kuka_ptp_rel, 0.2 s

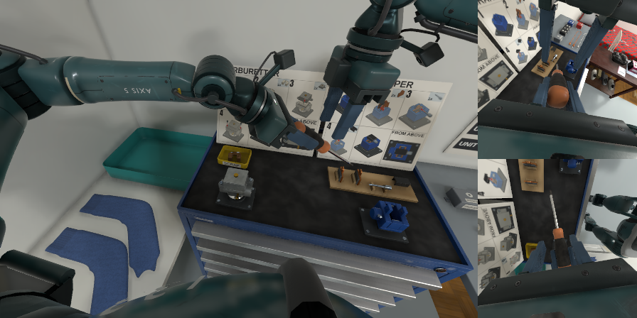R joints 107 25 -87 88 -72 97 135, 466 -72 254, -2 7 -100, -94 -34 -1, 48. L joints 97 41 -93 116 -92 34 9, 449 -31 226, 28 -78 -56, -94 -33 -1, 29. Torso joints 501. Base. Head 15 44. Camera 109 20 473, 69 18 -70, 25 -97 0

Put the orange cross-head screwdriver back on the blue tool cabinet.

R: PTP_REL {A1 -1.66, A2 -0.72, A3 -0.97, A4 1.85, A5 -1.36, A6 -2.42, A7 2.73}
L: PTP_REL {A1 0.04, A2 -0.15, A3 -0.02, A4 -0.05, A5 -0.12, A6 0.04, A7 0.17}
L: GRIP(0.0)
